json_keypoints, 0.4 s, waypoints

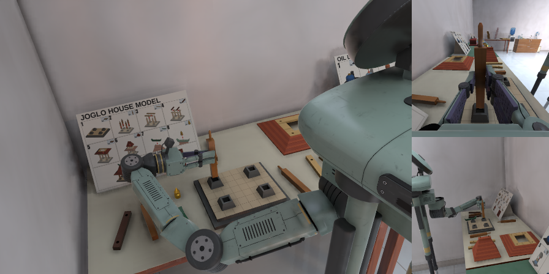R 655 163 158, -13 -99 -11, -99 13 0, 19. Base. Camera -144 483 768, 79 -32 -53, -43 -90 -10
{"arm": {"points": [671.4, 281.1, 170.9, 674.6, 160.2, 158.1, 636.0, 165.4, 158.2]}, "base": [0.0, 0.0, 0.000]}

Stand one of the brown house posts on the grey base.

{"arm": {"points": [671.6, 281.1, 162.4, 665.6, 161.5, 149.7, 645.4, 164.3, 149.7]}, "base": [-0.2, 0.0, 0.000]}
